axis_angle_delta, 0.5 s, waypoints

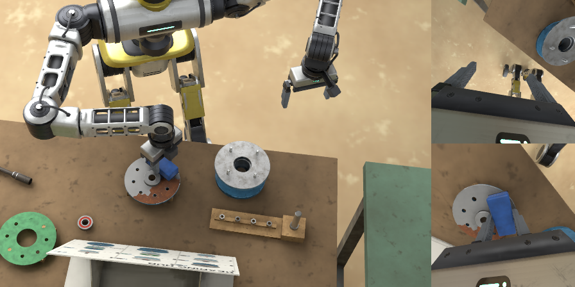R 405 -71 854, 1 0 -100, -53 85 0, 39. L 390 327 999, 0 0 -100, 0 -100 0, 110. Base. Camera 1332 -287 2466, -50 20 -84, 28 96 6

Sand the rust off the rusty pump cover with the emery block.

right position: 2.6 1.4 -0.3; rotation: -0.02 0.07 -1.00 5.2; gripper: 2.9
left position: 0.0 0.0 0.0
base: 0.0 0.0 0.0
